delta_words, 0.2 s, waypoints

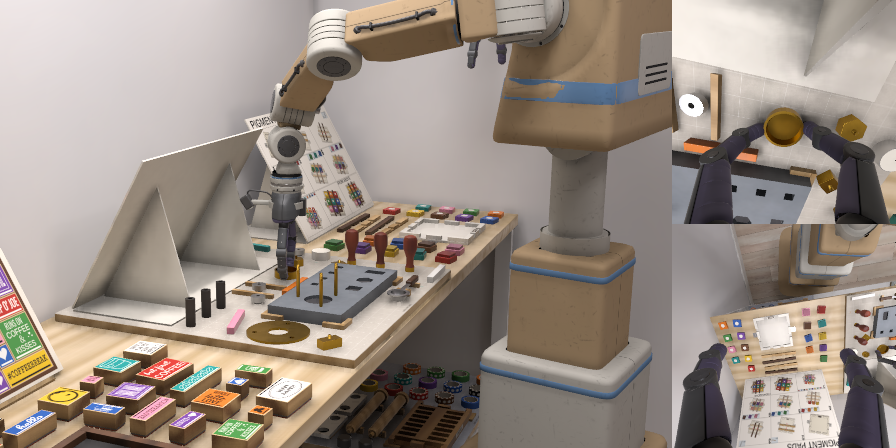R 317 139 2069, 0 100 0, -56 0 -83, 126, tips 0 -74 146, 0 74 147. L -89 507 1765, 0 100 0, 13 0 99, 41, tips 0 29 146, 0 -29 147. Base. Camera 540, 0 23 97, 100 -1 0

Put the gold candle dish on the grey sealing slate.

R right 0 L right 1 up 2 close 16t500489497i500516495 B500500500
